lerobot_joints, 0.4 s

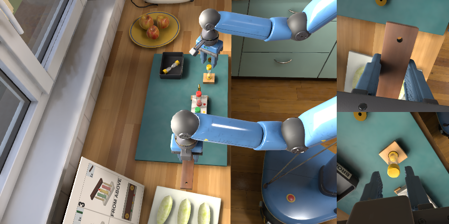R joints -12 31 76 0 -106 122, 601 -105 133, 0 0 -100, -94 34 0, 38. L joints 14 30 83 0 -112 85, 585 340 163, 0 0 -100, -99 -15 0, 37. Torso joints 843. Camera 457 696 1066, 23 -48 -85, -96 -26 -11
{"right_j1.pos": -12.0, "right_j2.pos": 30.5, "right_j3.pos": 75.6, "right_j4.pos": 0.1, "right_j5.pos": -106.1, "right_j6.pos": 121.9, "right_grip.pos": 40, "left_j1.pos": 13.8, "left_j2.pos": 29.6, "left_j3.pos": 82.9, "left_j4.pos": -0.1, "left_j5.pos": -112.3, "left_j6.pos": 84.6, "left_grip.pos": 40, "t1.pos": 843.1}

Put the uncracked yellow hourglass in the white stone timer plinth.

{"right_j1.pos": -12.1, "right_j2.pos": 30.0, "right_j3.pos": 73.0, "right_j4.pos": 0.1, "right_j5.pos": -103.0, "right_j6.pos": 122.0, "right_grip.pos": 40, "left_j1.pos": 13.7, "left_j2.pos": 29.6, "left_j3.pos": 82.9, "left_j4.pos": -0.1, "left_j5.pos": -112.3, "left_j6.pos": 84.6, "left_grip.pos": 34, "t1.pos": 843.1}
